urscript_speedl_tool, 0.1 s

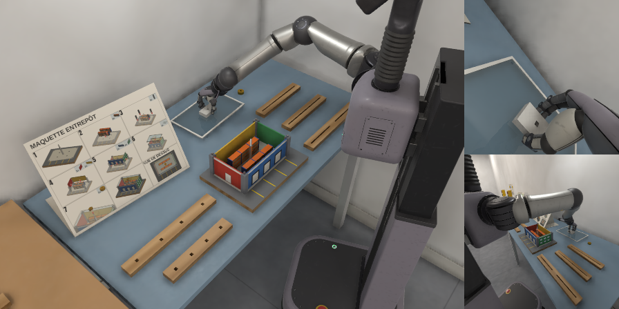R -102 1042 1333, 0 100 0, -78 0 63, 31, tips 13 15 105, 20 59 106, 5 59 105, -9 34 52. Base. Camera 1809, -1 69 72, 100 1 0

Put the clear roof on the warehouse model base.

speedl(in_tool([0.005, -0.024, -0.202, 0.00, 0.00, 0.00]), a=5)
rq_move(202)
set_thumb([0.000, 0.000, 0.000])
set_index([0.000, 0.000, 0.000])
set_middle([0.000, 0.000, 0.000])
set_ring([0.000, 0.000, 0.000])
set_base([0.000, 0.000, 0.00])
